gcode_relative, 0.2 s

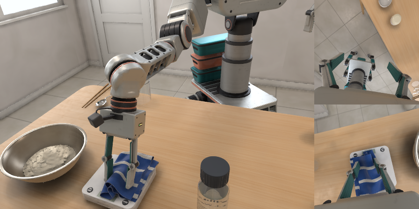R 633 -820 57, 27 -27 -93, -71 -71 0, 51. L 495 -19 284, 0 0 -100, 0 -100 0, 144. Camera 1090 -860 534, -81 28 -52, 37 93 -7

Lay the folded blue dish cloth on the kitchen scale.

T1 G91 G1 X-0.1 Y0.0 Z-5.5
